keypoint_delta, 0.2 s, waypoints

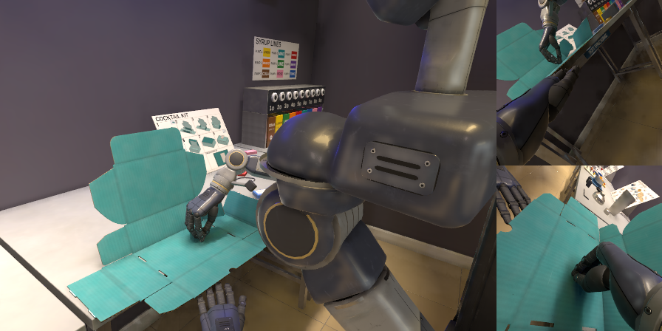R -112 471 779, -7 100 -6, -75 -10 -65, 0, tips 14 45 123, 21 50 125, 4 48 124, -13 51 122, -28 53 109. L -26 574 544, -10 86 49, 17 50 -85, 29, tips 56 -104 74, 27 -143 97, 4 -153 102, -18 -145 97, -40 -123 85. Base. Camera 1368, 1 31 95, 100 -4 0

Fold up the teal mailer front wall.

R499512498501500501501500501t505528485i498483492m500494497r500501500l500500500 L494494497499498503498503495t500499500i500500501m500500500r500500500l500500500 B500500500
